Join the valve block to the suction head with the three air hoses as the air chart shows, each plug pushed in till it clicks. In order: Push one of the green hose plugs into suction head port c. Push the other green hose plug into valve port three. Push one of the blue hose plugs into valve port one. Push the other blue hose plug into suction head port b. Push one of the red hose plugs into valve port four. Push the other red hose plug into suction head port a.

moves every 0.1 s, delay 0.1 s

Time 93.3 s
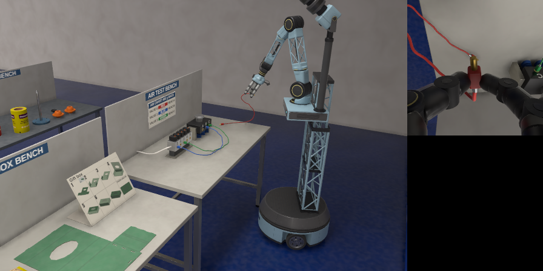C521 R609725999461592505456487411009t500483674i530595676m500515677r470595676e672568999

R463529466494512499500
R464528465494512498500
R464527464494512498500
R464526463495513499500
R465525462495513499500
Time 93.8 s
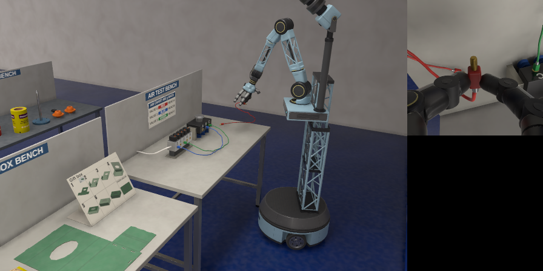C521 R590740999466594504436480425009t500483674i530595676m500515677r470595676e655573999

R467524460494512499500
R469522457494512499500e471513497
R472520454495513499500e473512493
R476518451497512499500e476510491
R478516449499511498500e481510497
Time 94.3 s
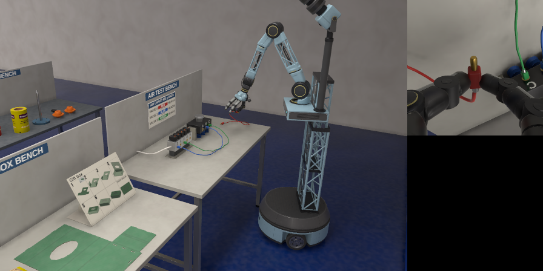C521 R574753999470595503420476445009t500483674i530595676m500515677r470595676e637580999

R483512456500509498500e488509509
R487508465500508499500e491508511
R490506469500507500500e490507502
R488508462500507500500
R486511452499509499500
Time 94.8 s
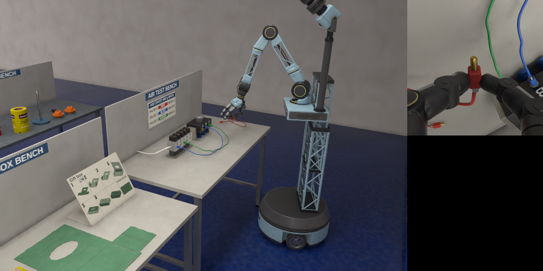C521 R566759999473596508411479459009t500483674i530595676m500515677r470595676e629585999

R486512446499510498500
R487512445500511498500
R488512444500511498500
R488512443500511499500
R488512444500510499500e475519475
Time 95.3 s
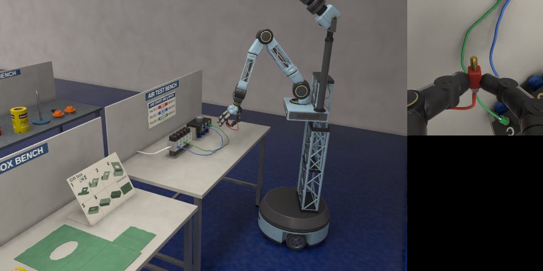C521 R560765990478597512405481475009t500483674i530595676m500515677r470595676e617592999

R489513444500510498500
R489514445500511498500
R489515445499511498500
R489515444499511498500e477526474
R489515445499510498500e477528475
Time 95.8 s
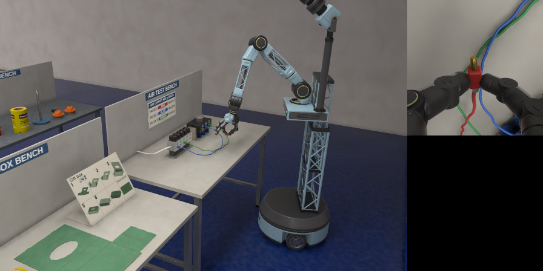C521 R553773958485598516401486497009t500483674i530595676m500515677r470595676e603603989

R491515445499509497500e479529474
R492515444499509497500e481529472
R492516444499509498500e481532471
R492517444499510498500
R491521448499510497500e485535465
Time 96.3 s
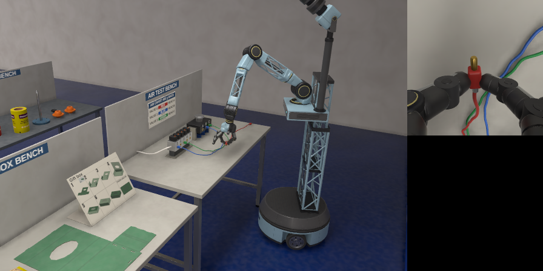C521 R548782929494598518402491515009t500483674i530595676m500515677r470595676e592618976

R489525449499510497500
R489529456499509497500
R489532466500506496500
R491529478500504496500
R494522486t500523489i500499501m500460475r500499501
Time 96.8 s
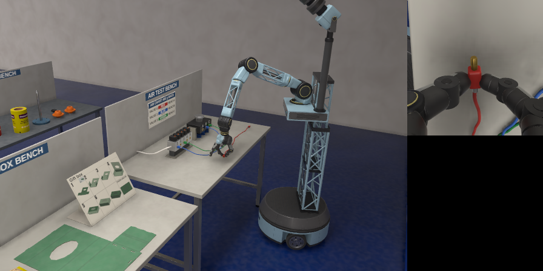C521 R543796907504598518405498531009t500483674i530595676m500515677r470595676e584639960

R497512493500501499500t500519492i500498501m500466481r500498501
R499504498t500516493m500470484
Rt500510496i500498501m500478489r500497501
R500500501499500501500t500513495i500499500m500475487r500499500
Rt500517493m500470484r500501500
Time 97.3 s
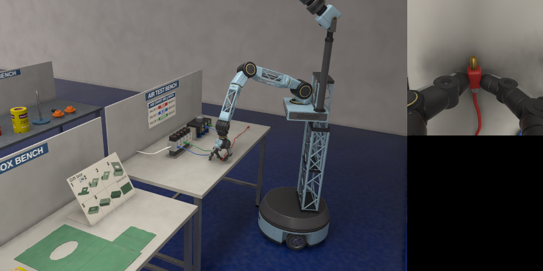C521 R542801904506598518405500532010t500482675i530594677m500515677r470592677e581647956

R500500500t500519492i500501500m500469483
R500500500500500499500t500516494i500500501m500473486r500501500
Rt500508497i500499500m500487494r500499500
Rt500499500i500500499m500499500
R500500500500499500500i500500499m500501500
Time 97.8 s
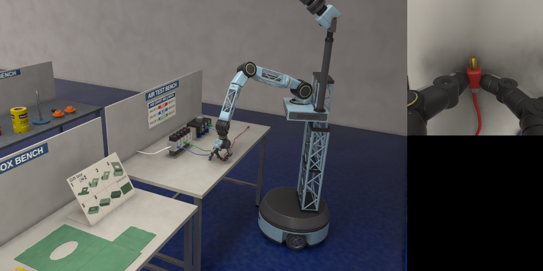C521 R542801904506598518405500532011t500481675i530594677m500515677r470593677e581647957

Rt500499500i500499500
Rt500499500
Rt500498500i500501500m500501499r500502499
Rt500494500i500505498m500506500r500506498
Rt500492500i500518491m500508500r500518491
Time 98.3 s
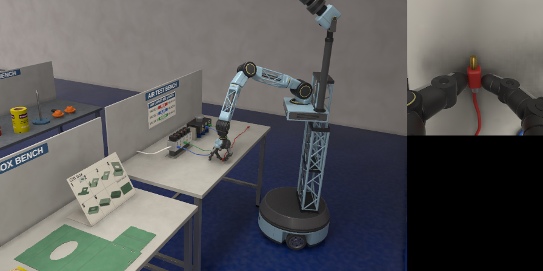C521 R542801904506598518405500532016t500479675i530594676m500518677r470594676e581647957

Rt500491501i500520489m500506501r500520489
Rt500493501i500519488r500518488
R500497501t500495501i500514489r500515489
R501494501501501500500t500496501i500510492r500511492
R501489500t500501500
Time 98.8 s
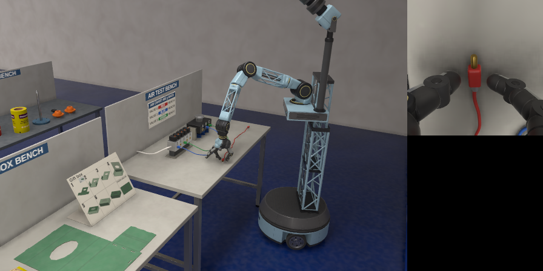C521 R542800904506598518405500532032t500470676i530620661m500525678r470620661e582647957

R501484499t500503500i500503497r500502498e502490506
R500483500500496500500t500504500i500501499r500501499e502489507
R500486501501489499500r500503497
R501491500501483499500
R501493499502481500500
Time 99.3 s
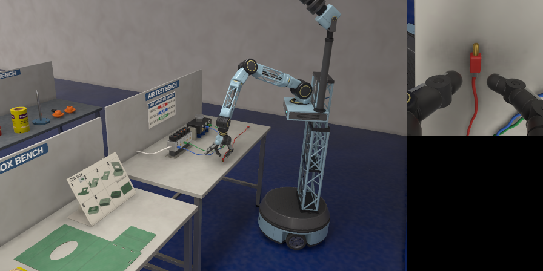C521 R542793904505598520403500522029t500473676i530625657m500525678r470622659e583642958

R501493500502481500500
R501493500502481500500
R501494500502481500500e502495502
R501495500502480500500
R501495501501480500500
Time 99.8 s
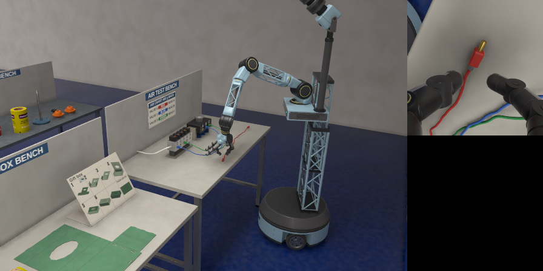C521 R542790904497597523401500487028t500473676i530625657m500525678r470622659e584639958

R501494500501481500500
R500494500502481501500
R501494500502481501500
R502495501502481501500e502493504
R501495501501481501500e502493505
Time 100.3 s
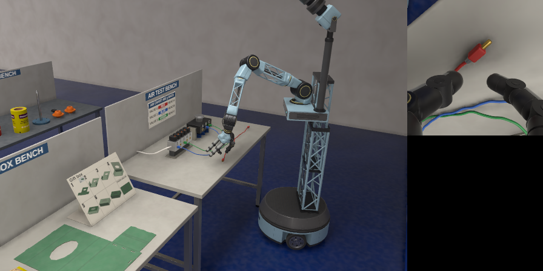C521 R542787904488597523412500453028t500473676i530625657m500525678r470622659e586635958

R501495501501481501500e503492504
R501494501501481501500
R501494501501481501500
R501495502501481501500
R501495502501481501500
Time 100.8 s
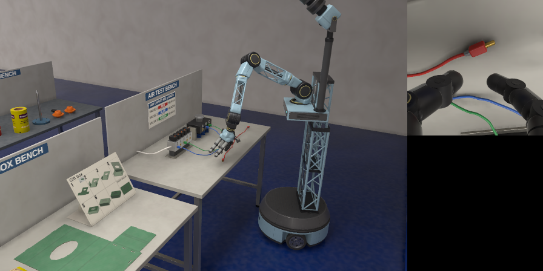C521 R543784904479596518434500425028t500473676i530625657m500525678r470622659e588630961

R501495501501480501500
R502495501501480501500
R501495502501481502500e502492508
R501495502501481502500
R501496502500481501500
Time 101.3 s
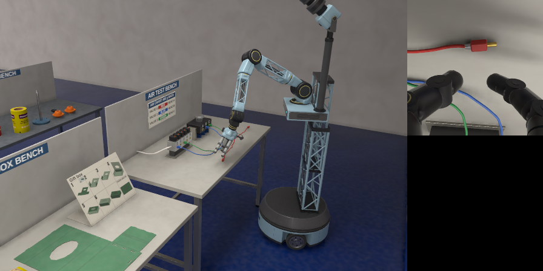C521 R543782905471595511465500406028t500473676i530625657m500525678r470622659e590626964

R502496502500481501500
R502495502500481502500
R502495503500481502500
R503496504500481501500
R502499504500480501500e501496514
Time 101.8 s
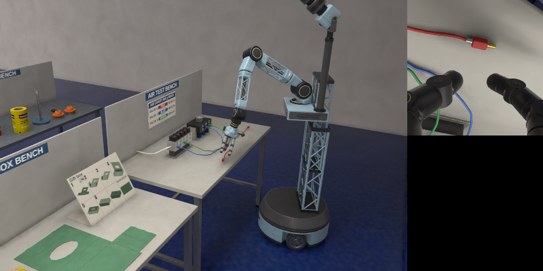C521 R544779906466594500500500400028t500473676i530625657m500525678r470622659e592621968

R502501503500480501500e499498514
R502503503499481501500
R501504503499481502500
R501505503499481502500
R501505502499481501500
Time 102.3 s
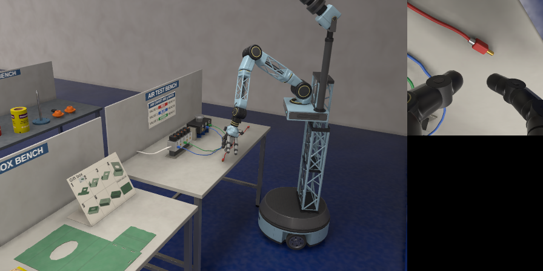C521 R545781907466593488535500406028t500473676i530625657m500525678r470622659e592619974

R501505502499481501500
R500505502499480501500
R500505502499480501500
R500505502499481501500
R500505501499481501500
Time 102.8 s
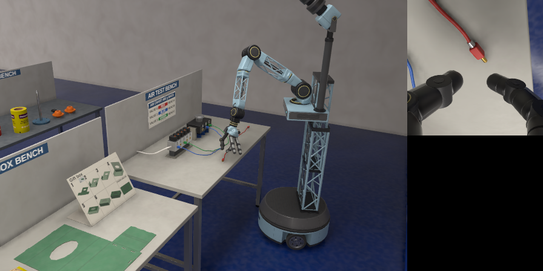C521 R545783907471592475566500425028t500473676i530625657m500525678r470622659e591620979

R499505501498481501500
R499505501498481501500
R500505502499481501500
R500505501499480500500
R499506501498481500500
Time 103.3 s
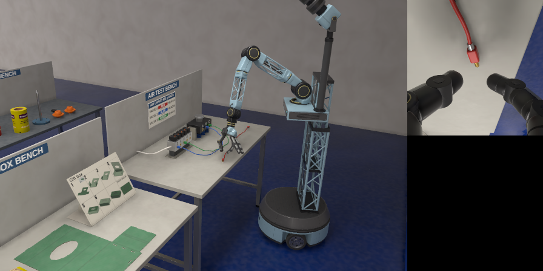C521 R545786908480591464588500452028t500473676i530625657m500525678r470622659e590621979

R499506501498481500500
R499506503499481501500
R500506500499481500500
R500508500499483500500
R499507501499489500500
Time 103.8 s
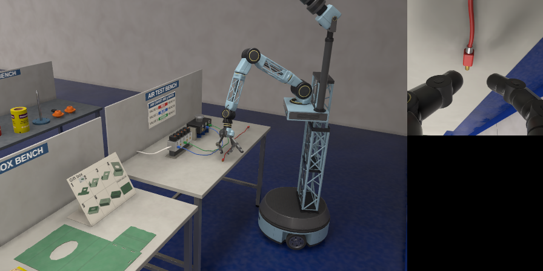C521 R545789908494590457599500486028t500473676i530625657m500525678r470622659e589623973

R499503501499495500500
hold
hold
R500501500
R496506499500498500500
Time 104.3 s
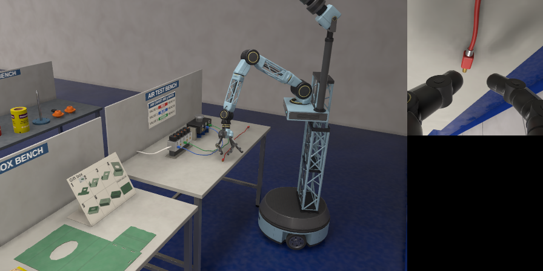C521 R545791908497590456600500493028t500473676i530625657m500525678r470622659e588625972

R493513499500496500500
R493519499500495500500e490519499
R495520500500496500500e489520502
R498517500
R500512499500499500500
